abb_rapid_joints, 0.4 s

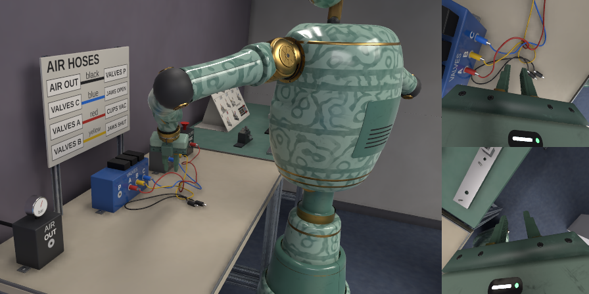R joints -20 66 5 128 71 -94 72, 338 -428 149, 30 -16 -94, -17 -98 11, 34. L joints -19 83 -10 123 86 -59 4, 318 367 121, 20 -23 -95, -73 -69 1, 22. Torso joints 432. Base. Camera -710 1078 625, 71 -63 -32, -65 -76 6
T_ROB_R: MoveAbsJ [-20.1,66.4,4.8,127.9,71.2,-93.8,71.5], vmax, fine, tool0;
T_ROB_R: g_MoveTo 33.9;
T_ROB_L: MoveAbsJ [-19.2,82.7,-9.6,122.8,85.5,-58.7,3.8], vmax, fine, tool0;
T_ROB_L: g_MoveTo 21.5;
Set_torso [431.8];
Set_base [0.0,0.0,0.0];

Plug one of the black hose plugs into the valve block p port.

T_ROB_R: MoveAbsJ [-20.1,66.4,4.7,127.9,71.2,-93.8,71.5], vmax, fine, tool0;
T_ROB_L: MoveAbsJ [-11.3,78.7,-16.2,123.2,97.5,-71.1,-34.6], vmax, fine, tool0;
Set_base [-0.1,0.0,0.0];
